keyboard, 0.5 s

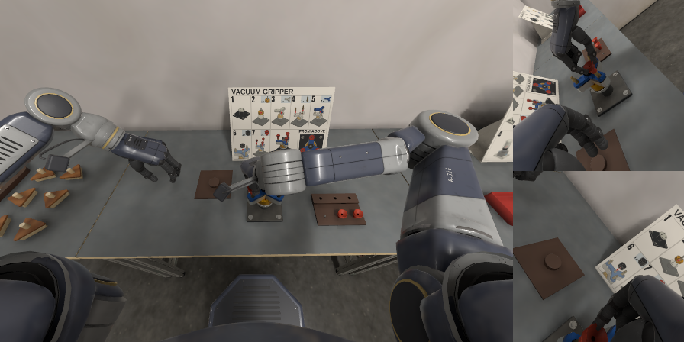R -13 428 271, 2 100 1, -40 -1 92, 9, tips 14 29 124, 15 62 125, 6 45 62, -10 42 56, -22 42 51. L -262 391 281, 0 100 0, -100 0 -9, 35, tips 16 -22 125, 24 -72 126, 7 -72 125, -10 -40 66, -21 -39 60. Base. Head 0 52. Camera 592, 0 79 61, 100 0 0

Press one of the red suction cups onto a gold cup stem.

R> r5 x9
